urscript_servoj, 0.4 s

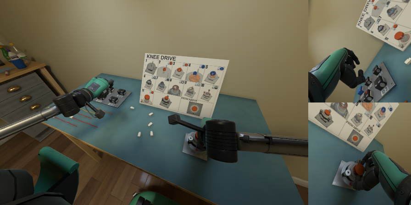R joints 95 35 -99 135 45 -99 109, 384 -45 74, 5 -1 -100, 99 -16 5, 23, tips 16 21 107, 16 73 108, 6 44 73, -10 41 63, -21 39 58. L joints 114 119 -121 135 0 -27 51, 457 435 141, 63 34 -70, -78 24 -58, 9, tips 18 -30 107, 18 -64 108, 6 -44 74, -10 -40 66, -21 -39 59. Torso joints 244. Base. Head 22 36. Camera 135 33 452, 67 30 -68, 37 -93 -5
servoj([1.6643, 0.6143, -1.7205, 2.3646, 0.7804, -1.7203, 1.9043]) # right
rq_move(195) # right
set_thumb([0.016, 0.021, 0.107]) # right
set_index([0.016, 0.073, 0.108]) # right
set_middle([0.006, 0.044, 0.073]) # right
set_ring([-0.010, 0.041, 0.063]) # right
set_little([-0.021, 0.039, 0.058]) # right
servoj([1.9981, 2.0771, -2.1135, 2.3589, 0.0079, -0.4726, 0.8956]) # left
rq_move(231) # left
set_thumb([0.018, -0.030, 0.107]) # left
set_index([0.018, -0.064, 0.108]) # left
set_middle([0.006, -0.044, 0.074]) # left
set_ring([-0.010, -0.040, 0.066]) # left
set_little([-0.021, -0.039, 0.059]) # left
set_torso([0.244])
set_base([0.000, 0.000, 0.0000])
set_head([0.3838, 0.6270])

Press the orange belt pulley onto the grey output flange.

servoj([1.6749, 0.6210, -1.6893, 2.3641, 0.8241, -1.7240, 1.8864]) # right
set_index([0.016, 0.072, 0.108]) # right
set_middle([0.006, 0.044, 0.074]) # right
set_ring([-0.010, 0.040, 0.065]) # right
set_little([-0.021, 0.039, 0.059]) # right
rq_move(232) # left
set_ring([-0.010, -0.041, 0.065]) # left
set_base([0.000, 0.000, 0.0002])
